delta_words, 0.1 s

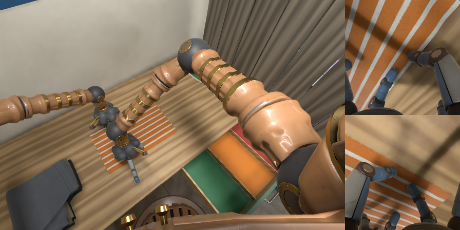R -224 895 318, 0 100 0, -93 0 -36, 38, tips 0 -29 179, 146 0 157, 0 29 179, -144 0 159. L -360 898 509, -1 100 0, -93 -1 -36, 37, tips 0 28 179, 146 0 158, 0 -29 179, -146 0 157. Base. Head -15 57. Camera 1739, 0 84 54, 100 0 0

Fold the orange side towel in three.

R down 2t500500500i500500500m500500500r497500498 L down 3i500500500m500500500r500500500 B500500500
